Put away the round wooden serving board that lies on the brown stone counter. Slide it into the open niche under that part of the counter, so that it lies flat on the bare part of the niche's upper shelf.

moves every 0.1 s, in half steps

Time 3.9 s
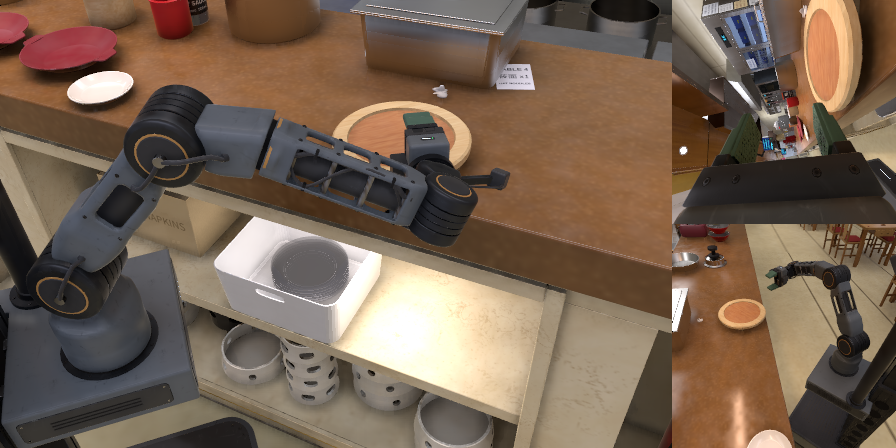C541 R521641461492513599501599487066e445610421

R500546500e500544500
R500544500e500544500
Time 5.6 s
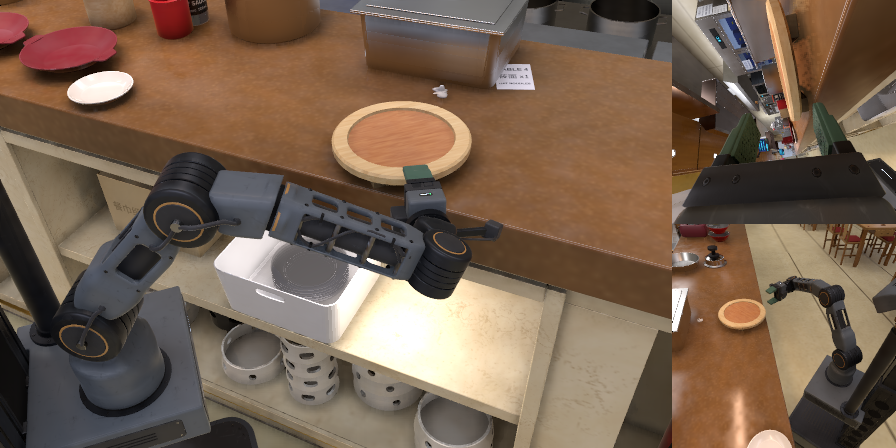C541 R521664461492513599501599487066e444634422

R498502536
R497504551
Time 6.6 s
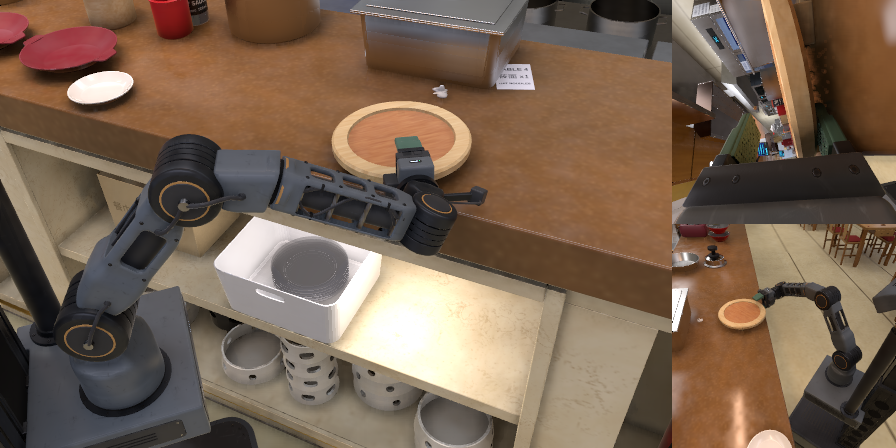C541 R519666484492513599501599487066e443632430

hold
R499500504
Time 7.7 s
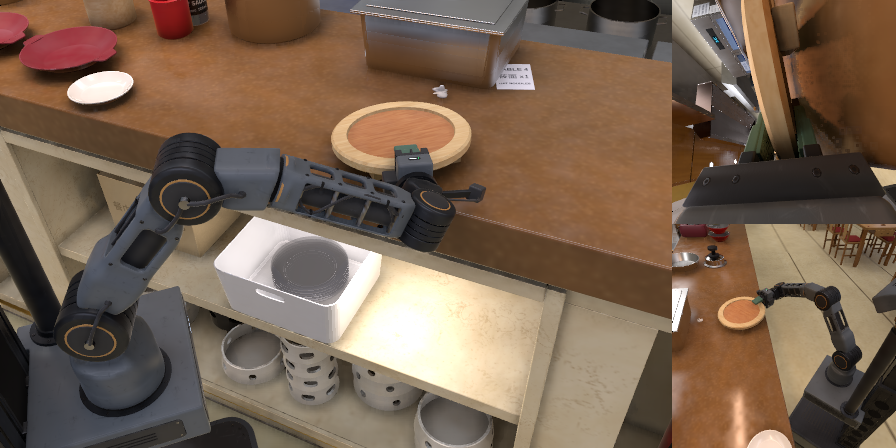C541 R519666486492513599501599487027e443632431

hold
hold
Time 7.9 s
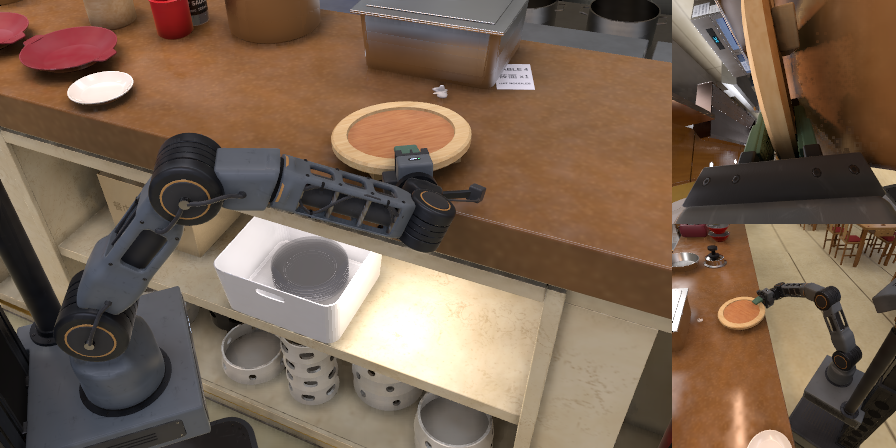C541 R519666486492513599501599487026e443632431

hold
hold
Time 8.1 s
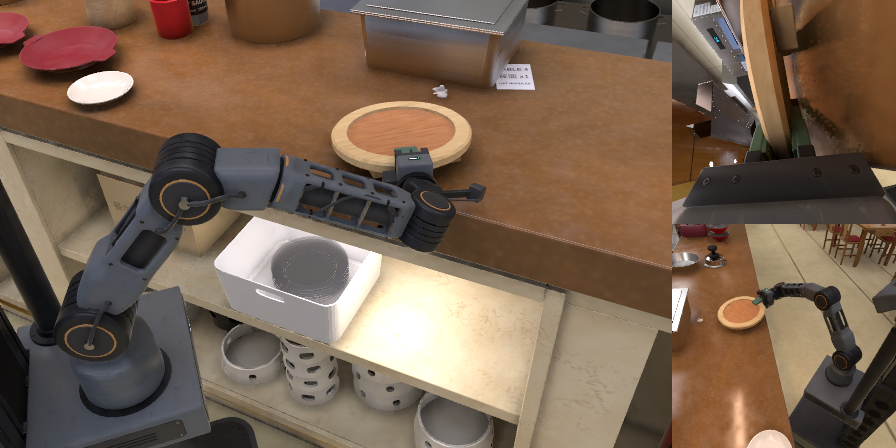C541 R519666486492513599501599487018e443632431

hold
hold
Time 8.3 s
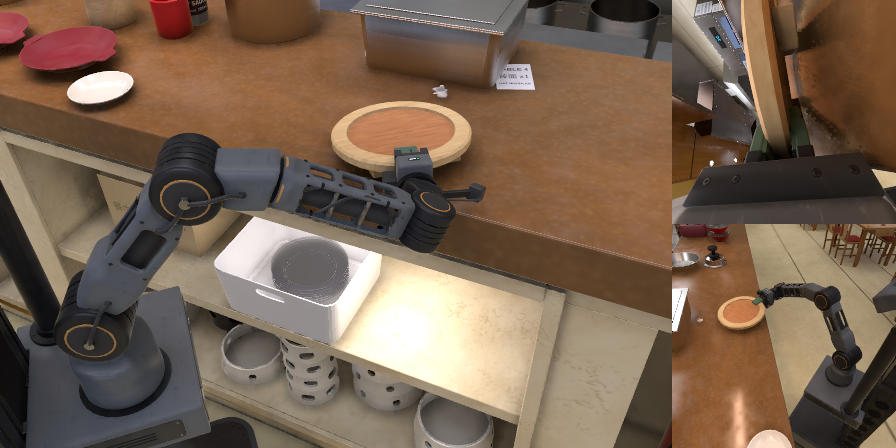C541 R519665486492511599502599489017e443632431

R500498500498500502500
R500492500502500502500
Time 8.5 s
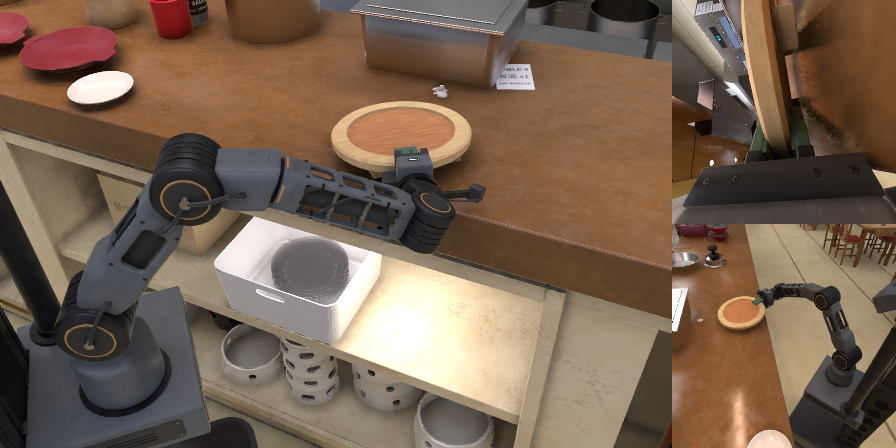C541 R519665486492511599502599489017e443632431

R500484500508500502500
R500476500516500502500
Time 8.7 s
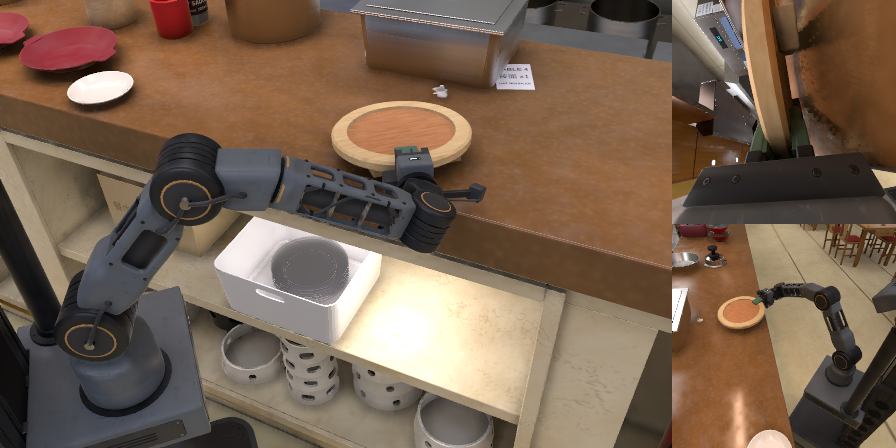C541 R519665486492510599501599490017e443632431

R500474498520500500500
R500482498516500502500
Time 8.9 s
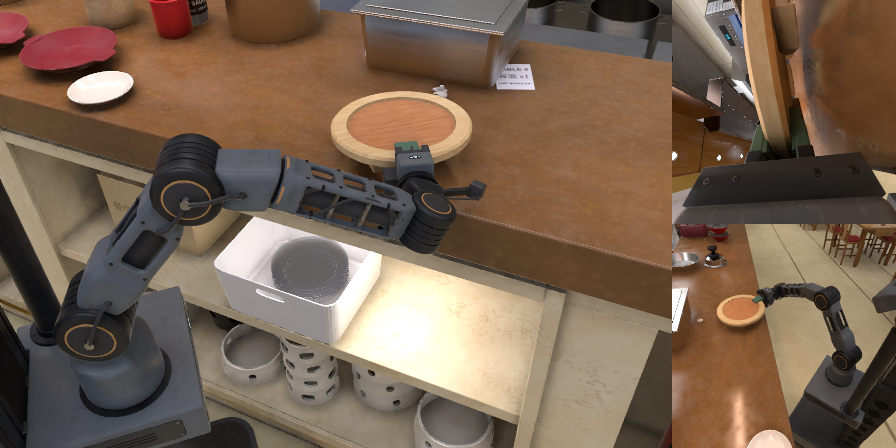C541 R519662486492504600500600496017e443633431

R500488500
R498492502506500499500
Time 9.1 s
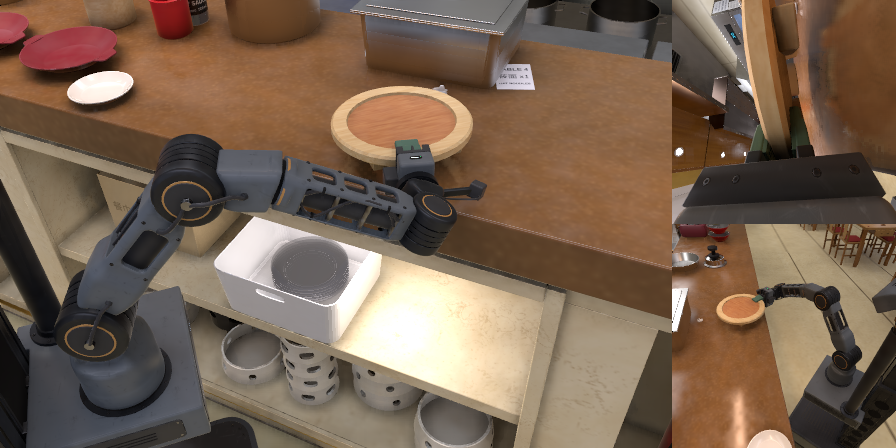C541 R519661486492502600500600498017e443633431

hold
hold
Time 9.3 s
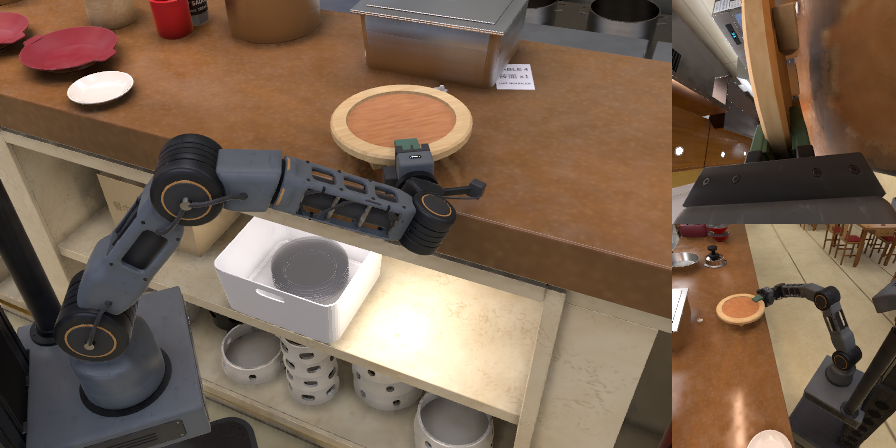C541 R519661486492501600500600499017e443633431

hold
R498498491506502501500
R492496480506504501500
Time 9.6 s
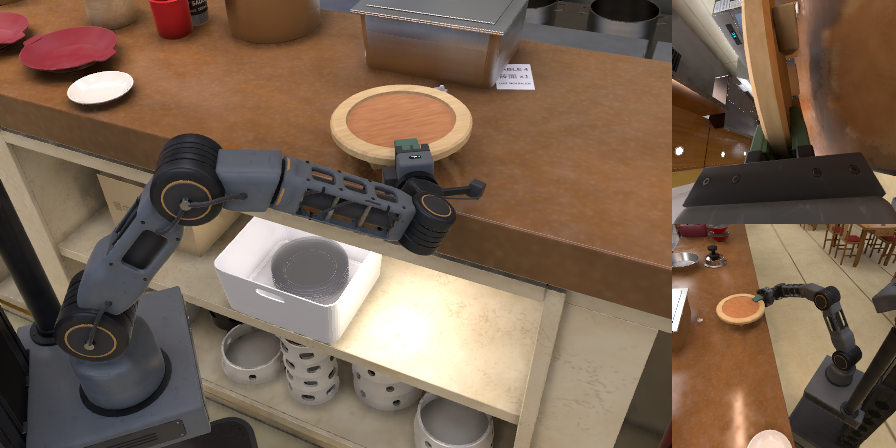C541 R519661486492501600500600499017e443632431

R484496460504508499500
R476496443504512499500
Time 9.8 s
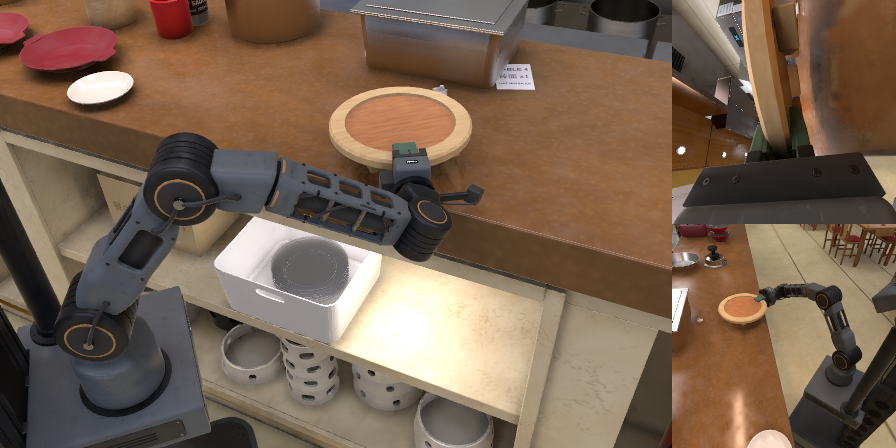C541 R518661482495500600500600500017e441631429

R468496423504516501500
R462494412504520501500
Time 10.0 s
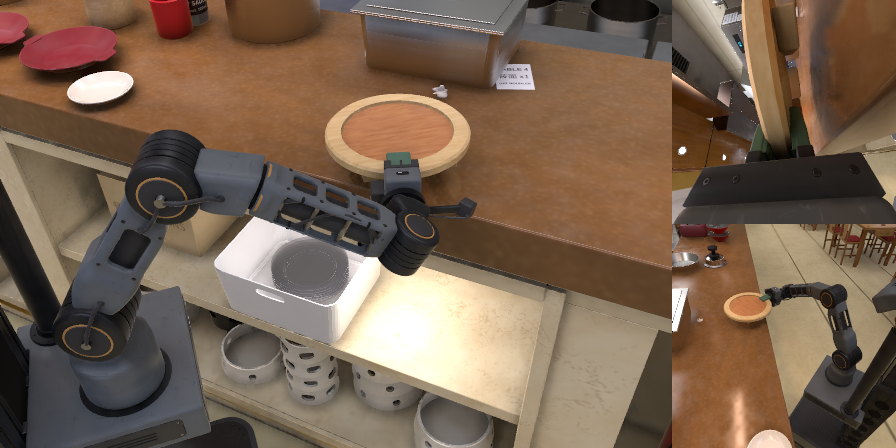C541 R515661474501500600500600500017e436628426

R456494402504522499500
R455494400502522498500
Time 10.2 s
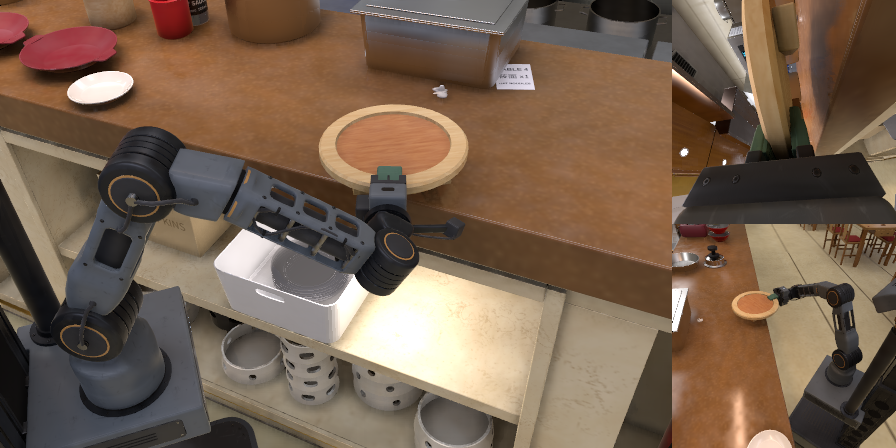C541 R510661464509500600500600500017e430624423

R455494398502520500500
R457494398504520501500
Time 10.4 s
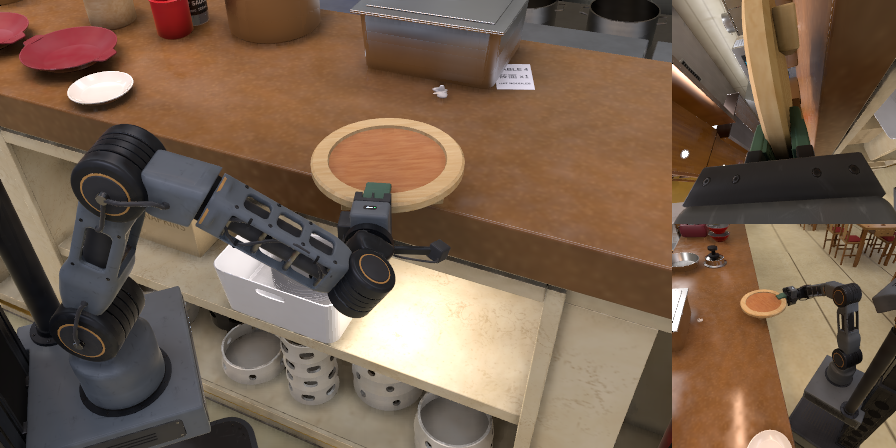C541 R506660453517501599500600499017e424622421

R457496400504522499500
R457498400504524499500
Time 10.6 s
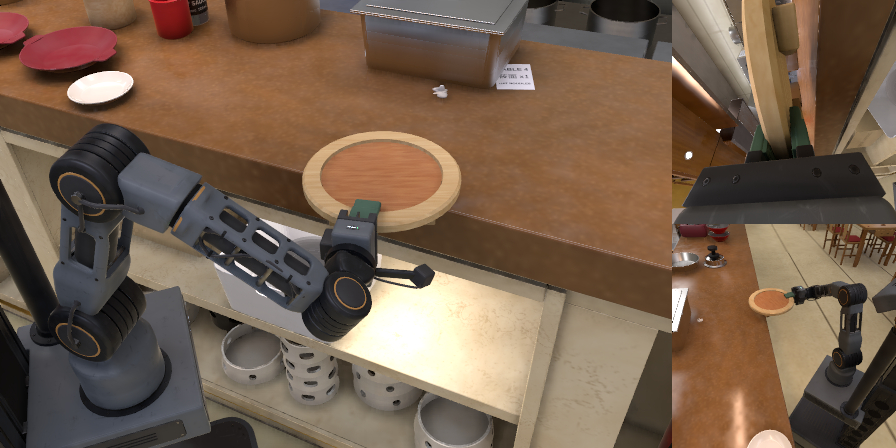C541 R503660445523500597499600500017e418620419

R457508400504522499500
R460524405504522499500
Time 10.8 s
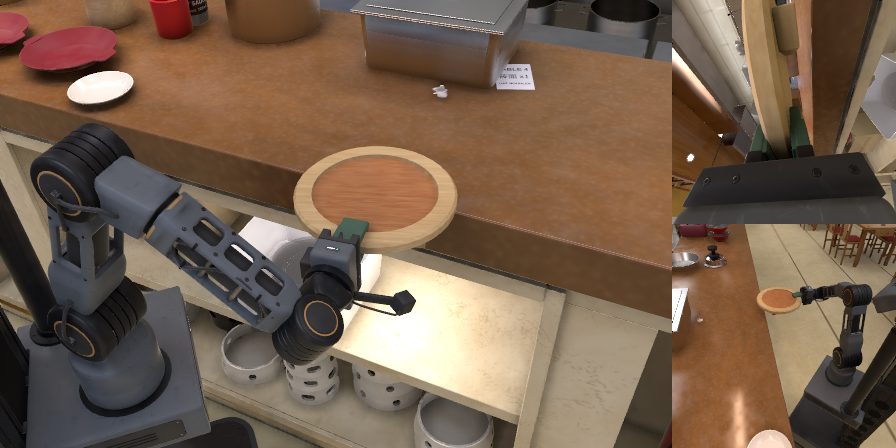C541 R497661432533500594499600500017e414619418

R465550418502518498500
R472574434502514498500
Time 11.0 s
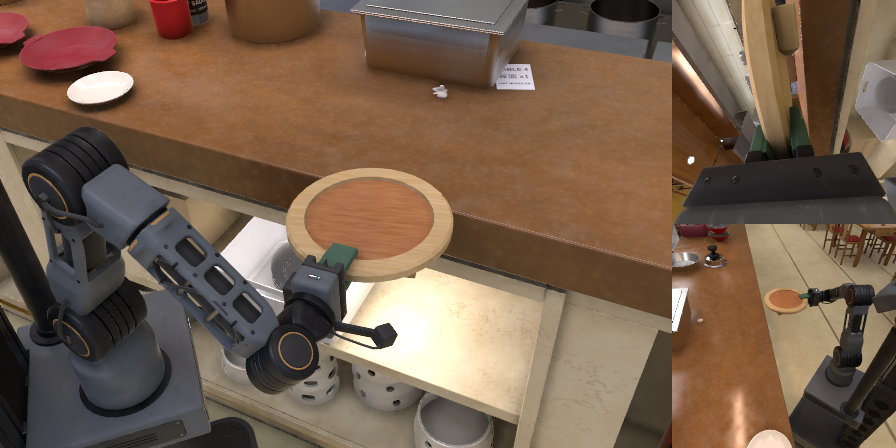C541 R494664425539500592500600500017e413619416

R483594457504510499500
R491604477
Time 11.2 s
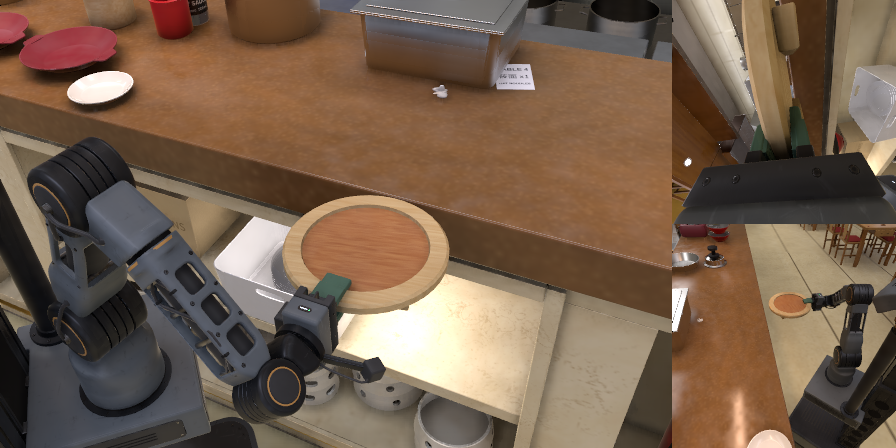C541 R491673419543500590500600500017e417621411

R495610493
R498612498
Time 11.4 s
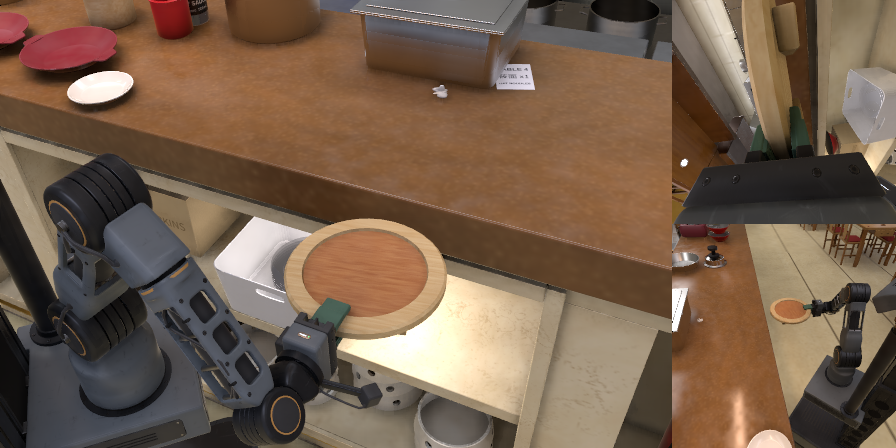C541 R491687417544500590500600500017e423624406

R500610500
R500610502
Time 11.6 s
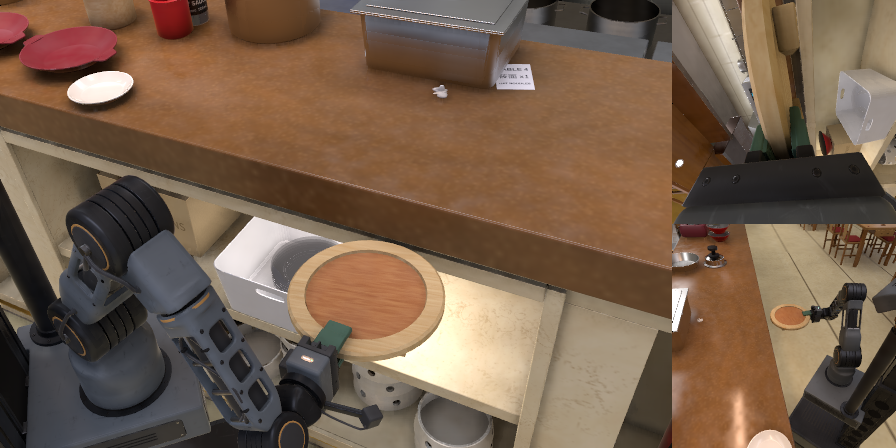C541 R491699417544500590500600500017e430629401

R501608504
R503610507
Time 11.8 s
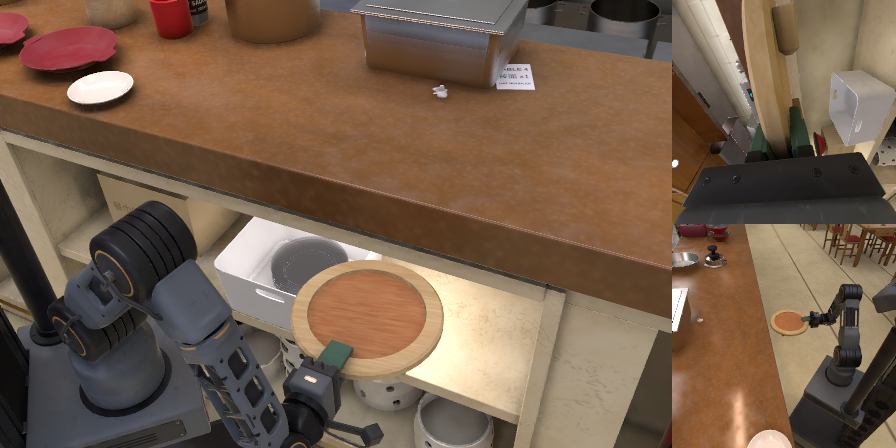C541 R491710417544500590500600500017e436636396

R506608512
R509606516
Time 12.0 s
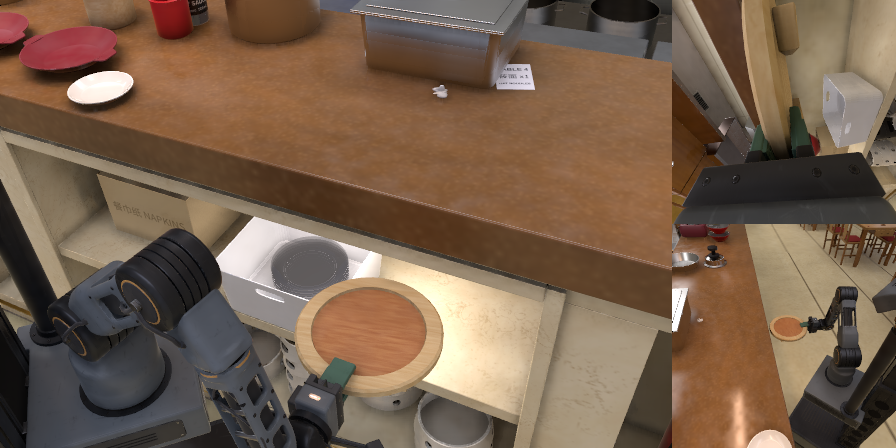C541 R491722418544500590500600500017e443644392

R511604525
R515602532
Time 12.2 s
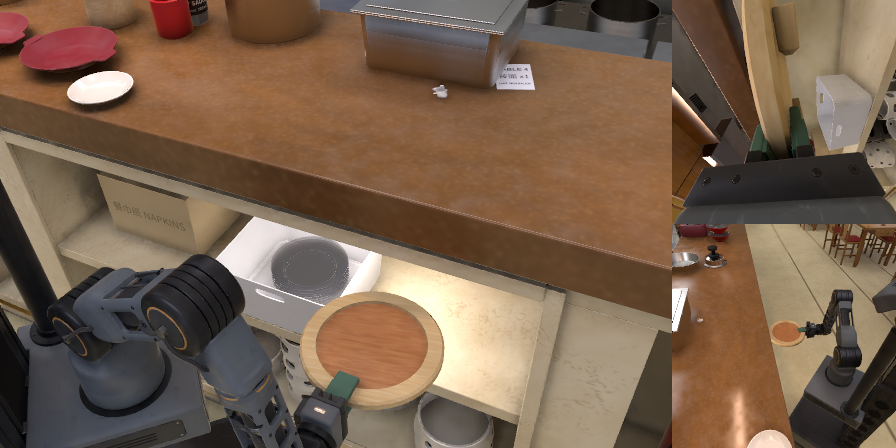C541 R493733421544500590500600500017e449653390

R520598539
R523596546
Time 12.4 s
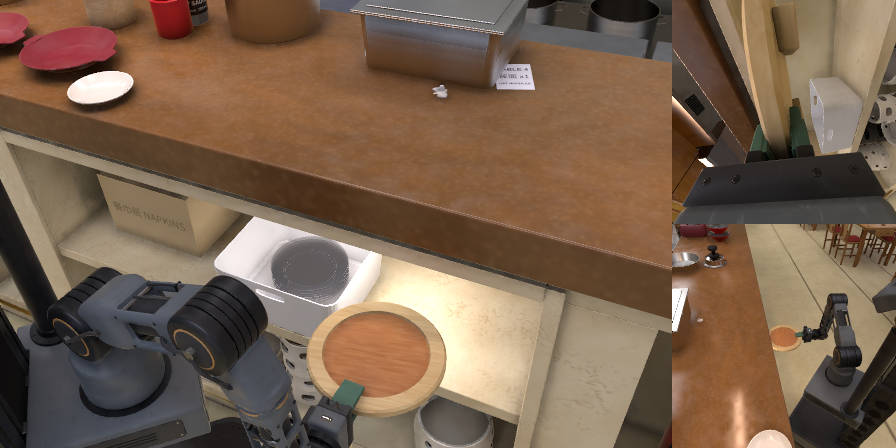C541 R494741424544500590500600500017e455662390

R525590553
R528586559
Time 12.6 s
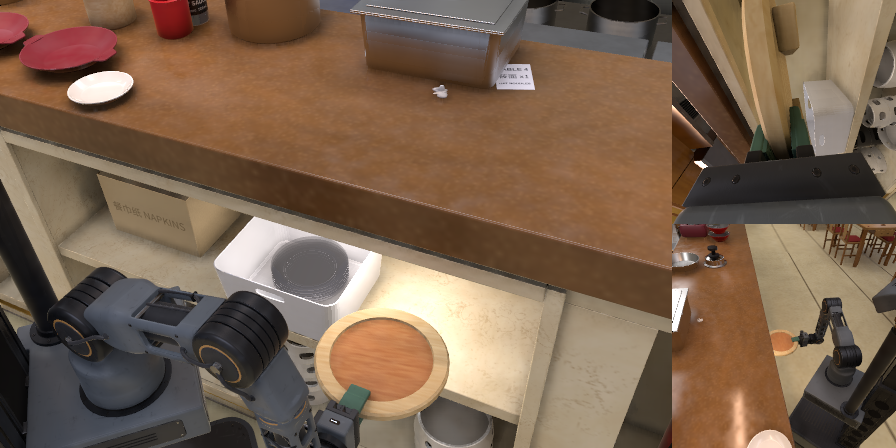C541 R496752429544500590500600500017e460671392

R533580565
R534576567
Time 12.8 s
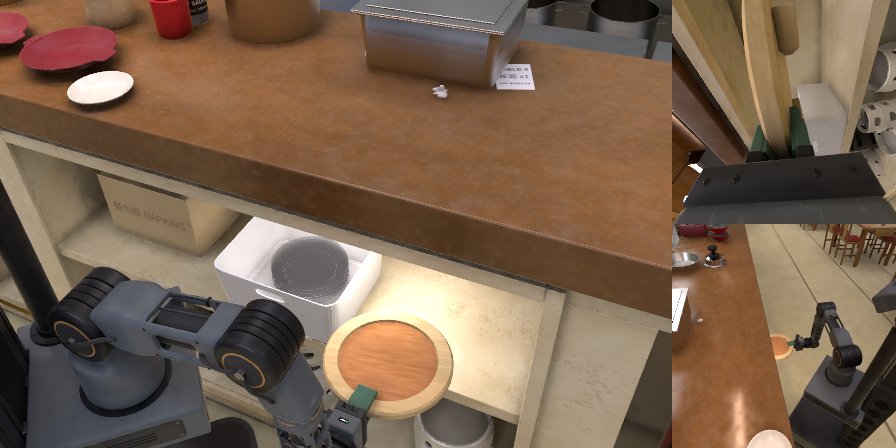C541 R501763437545500590499600500017e465680397

R536574569
R537572572
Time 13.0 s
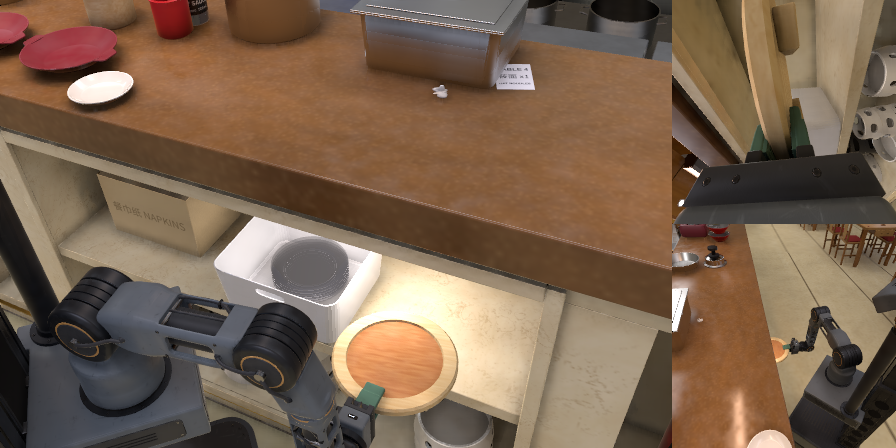C541 R503769442545500590499600500017e469688403

R537572574
R537570574
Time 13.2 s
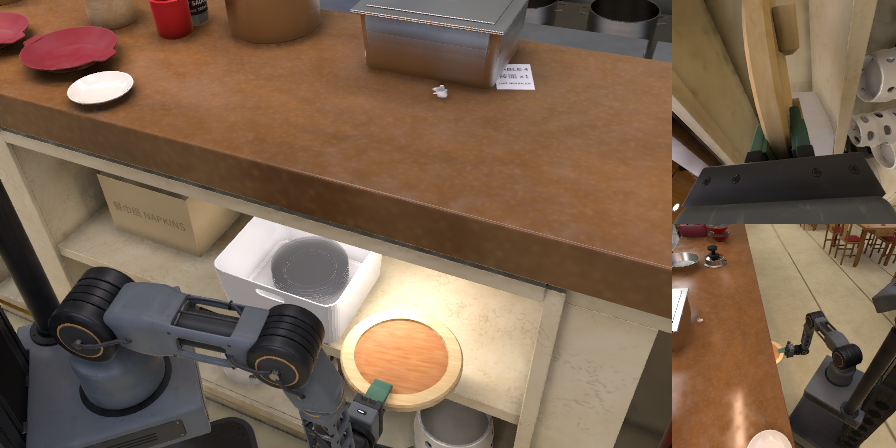C541 R508779452545500590500600500017e471696410

R538566576
R542558579
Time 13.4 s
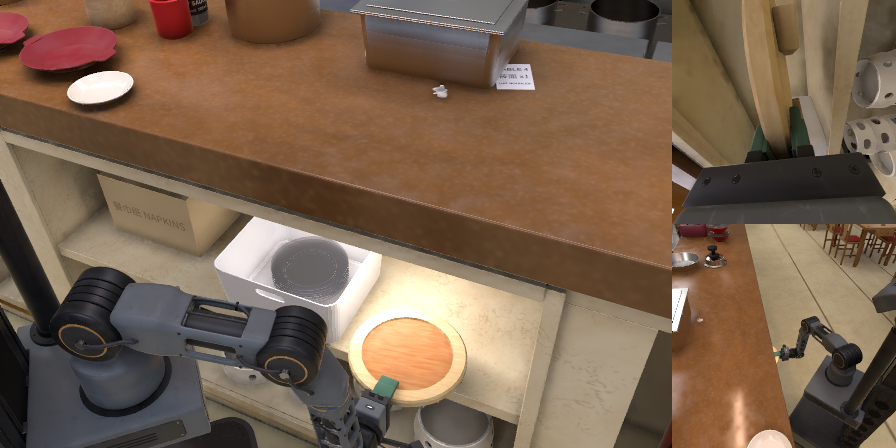C541 R511785458545500590499600500017e472704417

R544544586
R546528588
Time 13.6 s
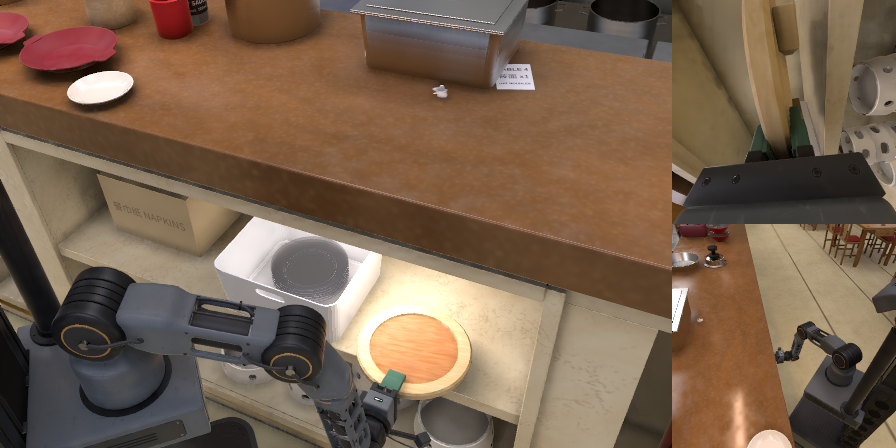C541 R515792466545500590499600500017e471711424

R542512579
R535502563
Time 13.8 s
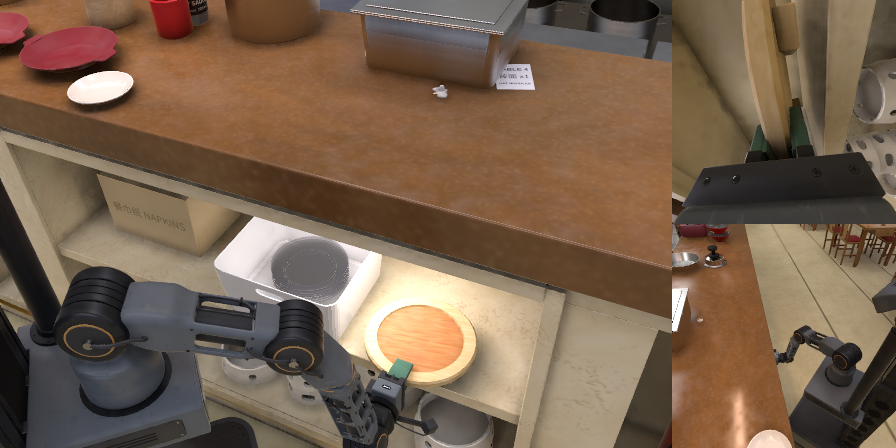C541 R520795477544500590499600500017e470715431

R527496545
R518492529
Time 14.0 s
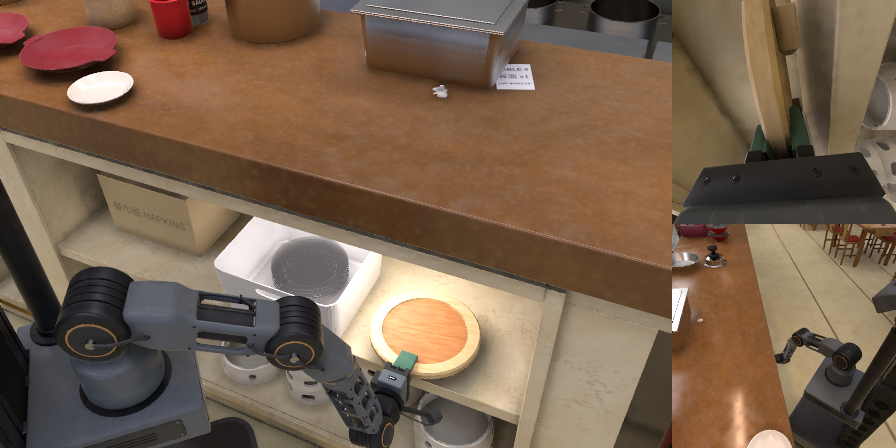C541 R522796482544500590499600500017e469717434

R510492512
hold
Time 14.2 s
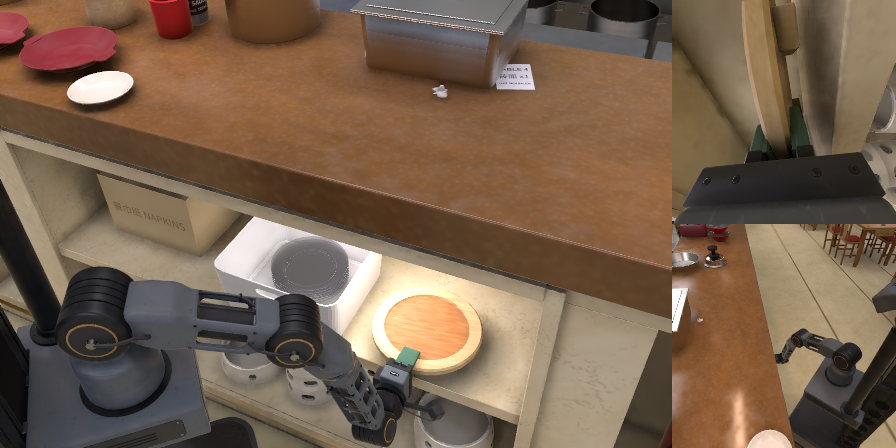C541 R524796484544500590499600500017e469717435

hold
hold
hold
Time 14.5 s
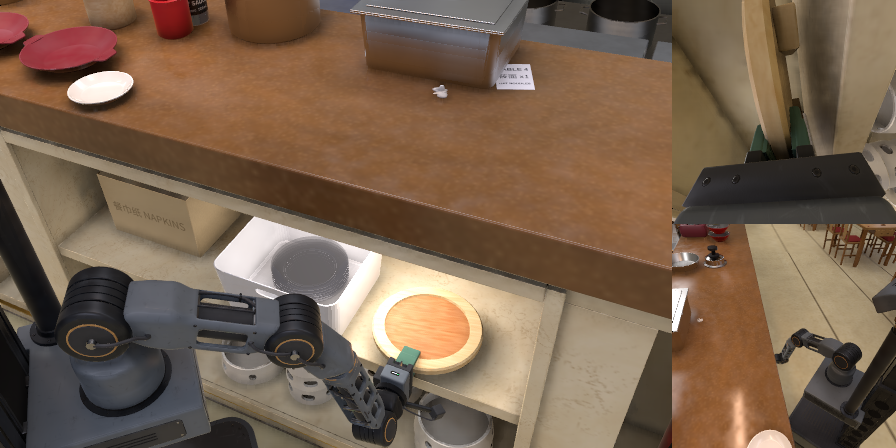C541 R524795484544500590499600500017e469717435

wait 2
R500496500503500497500
R500494500
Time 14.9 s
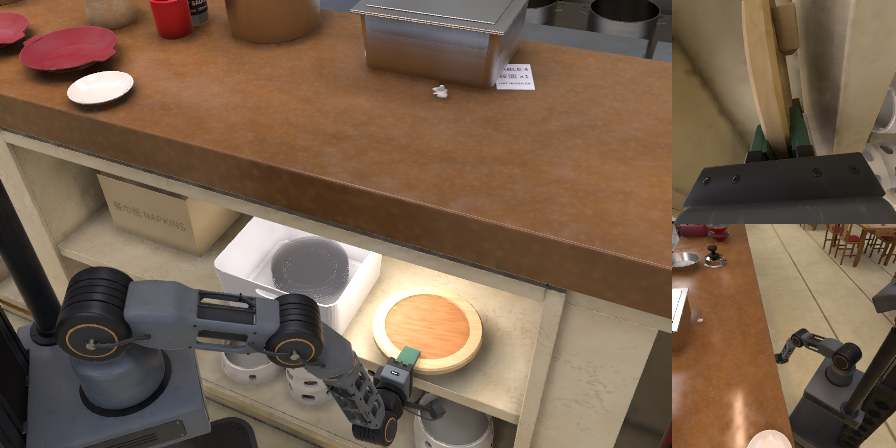C541 R524795484544500590500600500017e469717435

hold
R500496500
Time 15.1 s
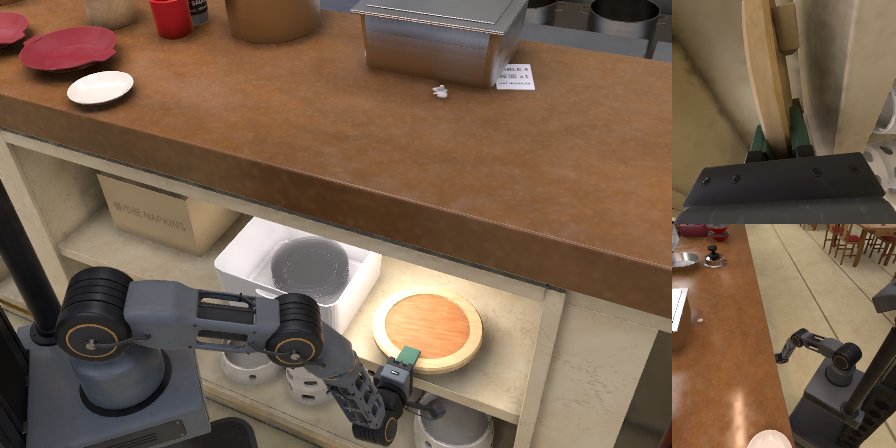C541 R524795484544500590500600500017e469717435

hold
hold
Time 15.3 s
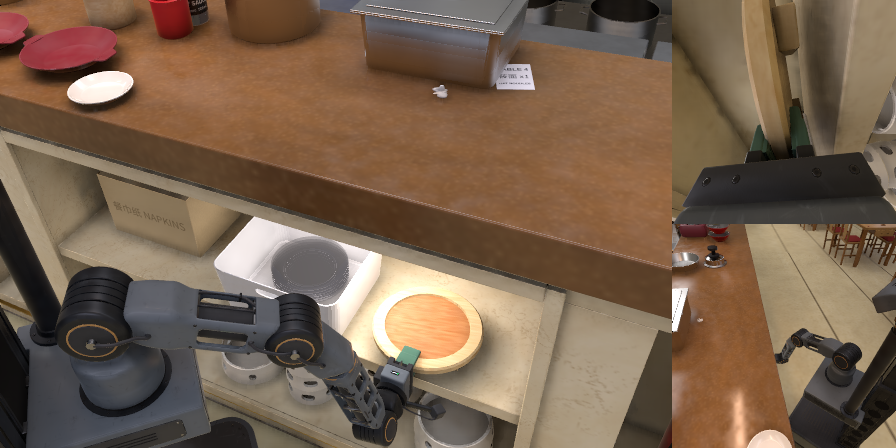C541 R524795484544500590500600500017e469717435

R503500505
R506504512
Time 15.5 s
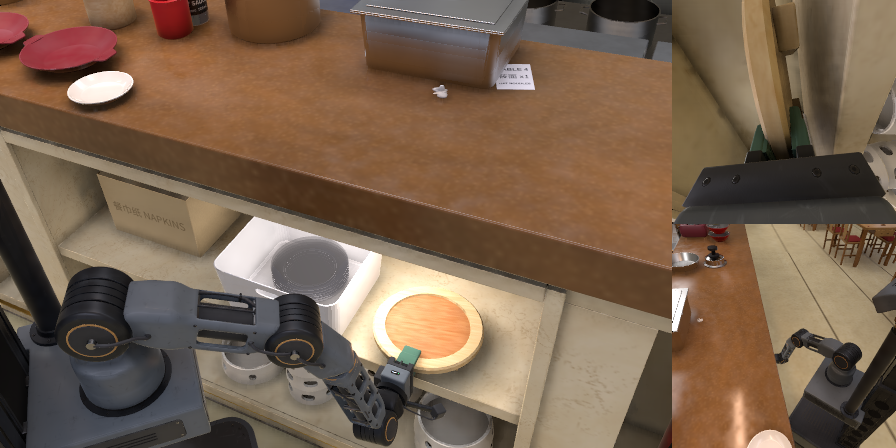C541 R524796485544500590500600500017e469717436

R509510523
R514512528
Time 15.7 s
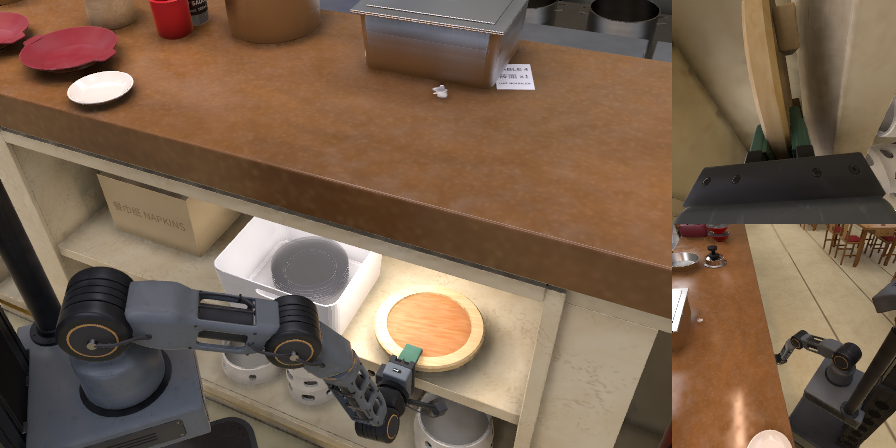C541 R526797487544500590500600500017e468719437

R513514525
R510510521
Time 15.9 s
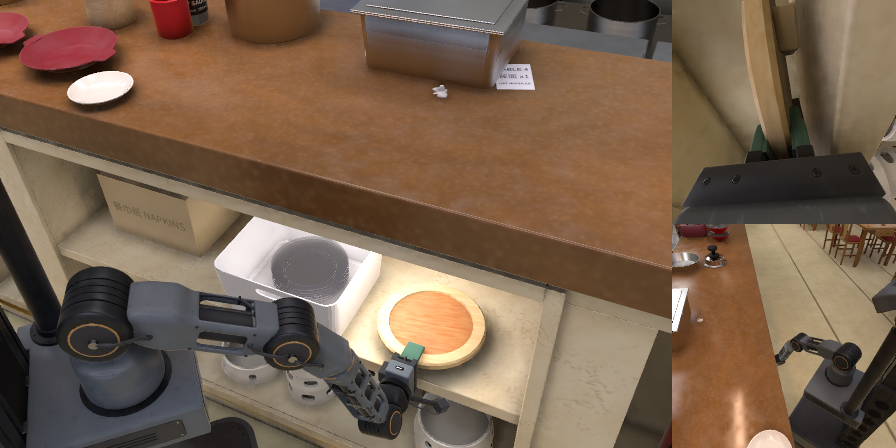C541 R527799490544500590500600500017e467723439

R507510514
R504510509
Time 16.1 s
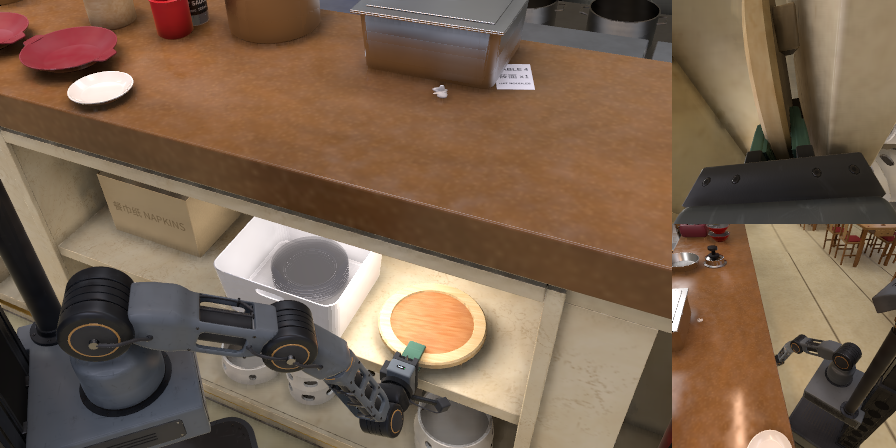C541 R528800492544500590500600500017e466725439

R501510504
R500508500
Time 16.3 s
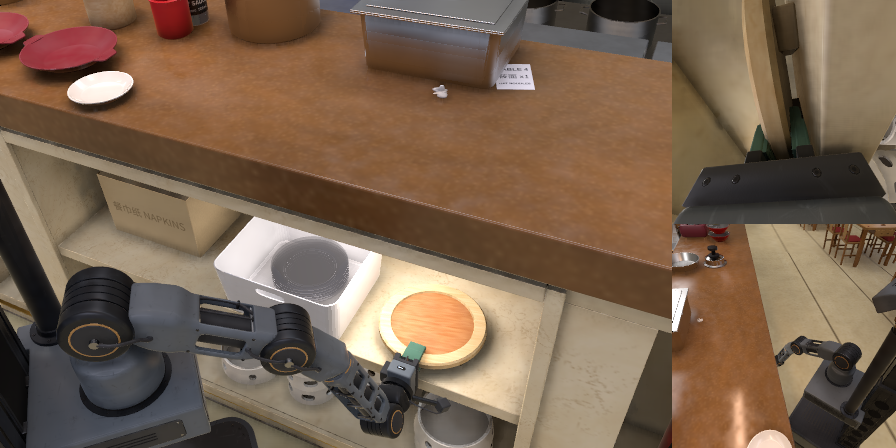C541 R528801492544499590500600500017e465727440

R500504500
hold
hold
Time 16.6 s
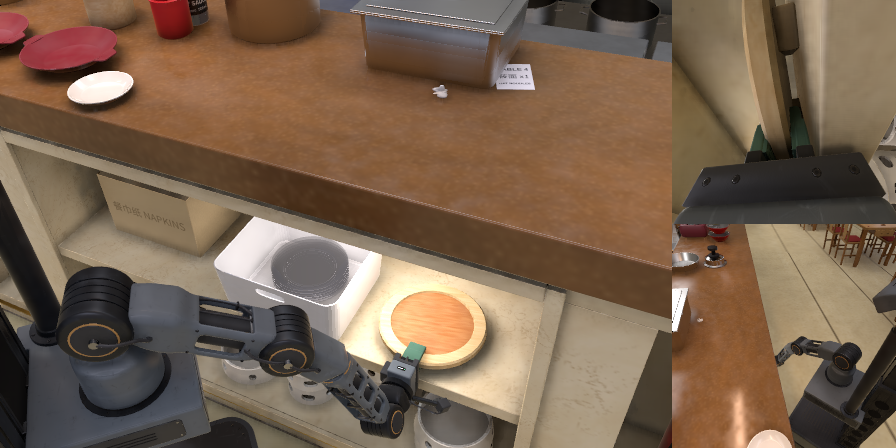C541 R528801492544499590500600500017e464728439

R500498500
R500496500498500502515
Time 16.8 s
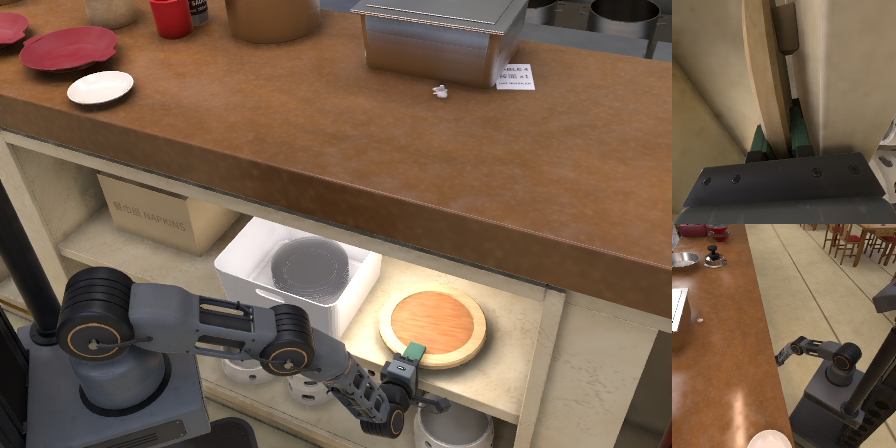C541 R528801492544500590500600500017e464728439

R500496500500500500510
hold
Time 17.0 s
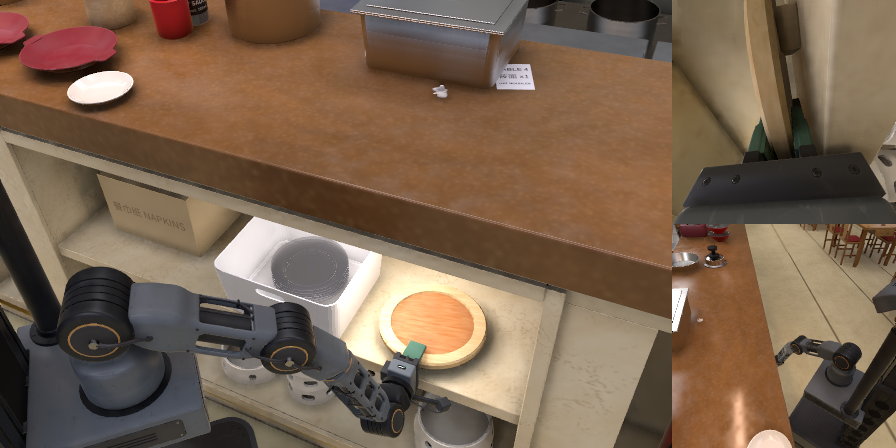C541 R528801492544500590500600500025e465727440

hold
R498500498
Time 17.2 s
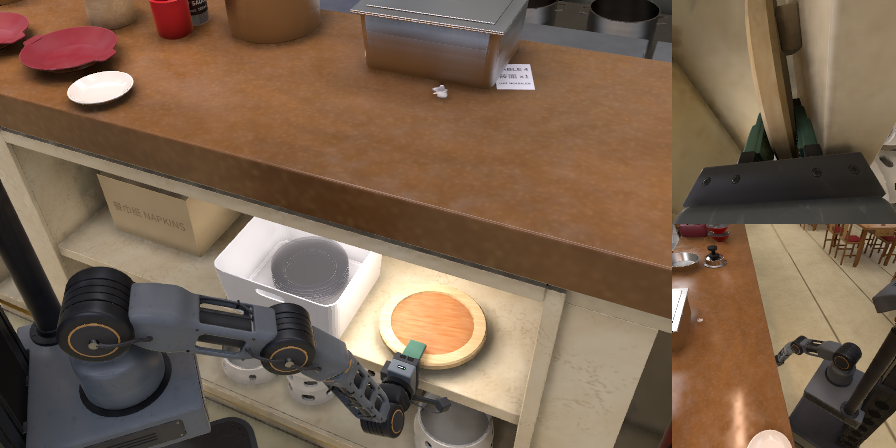C541 R528801492544500590500600500027e465727440

R495500493
R491500484
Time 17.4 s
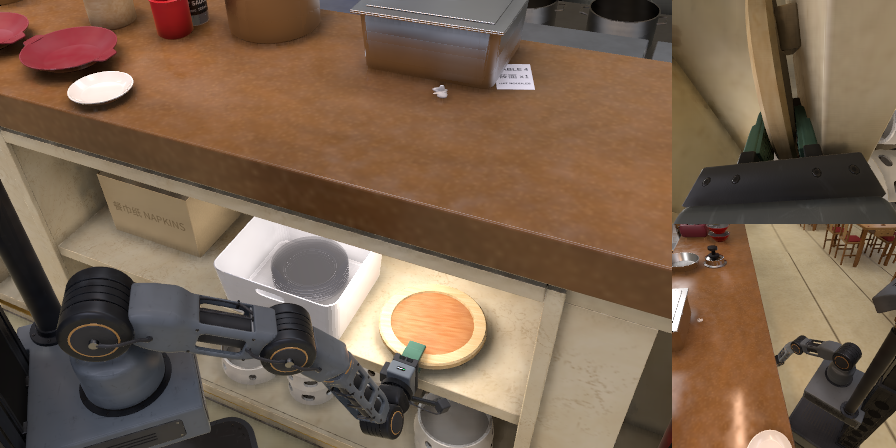C541 R527801491544500590500600500027e465727439

R486500472
R482500463
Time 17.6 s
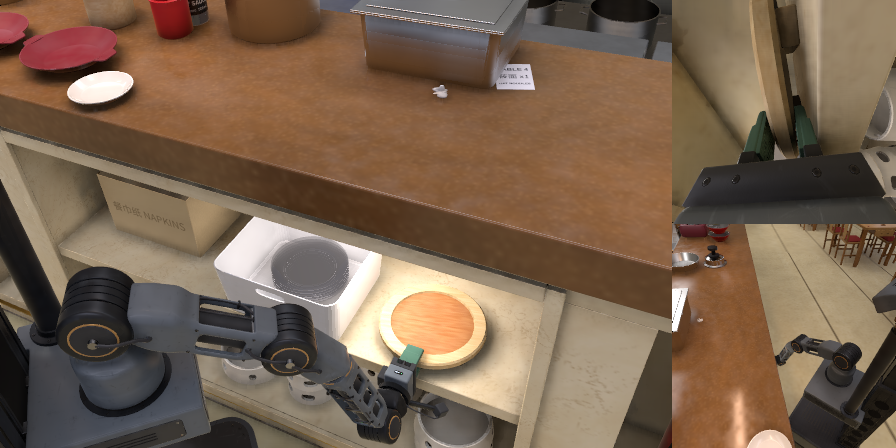C541 R526801488544500590500600500027e466726438

R476500452
R471498444500500500540
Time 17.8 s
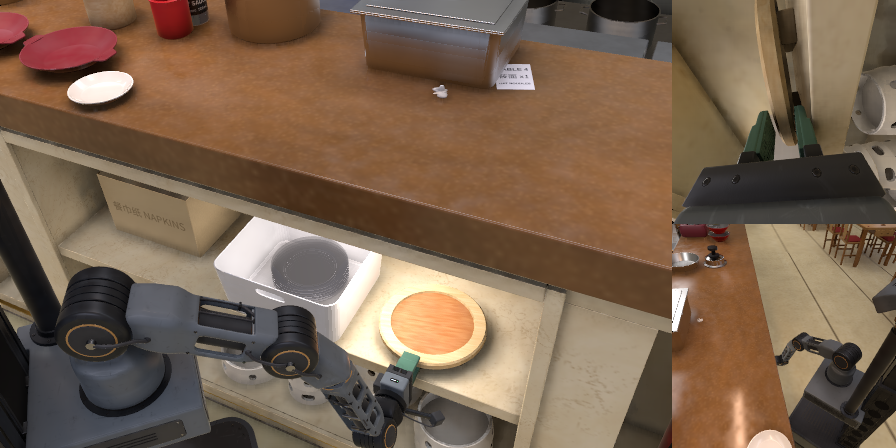C541 R523801482544500590500600500027e467724435

R464496431500500500540
R461490419500500500540
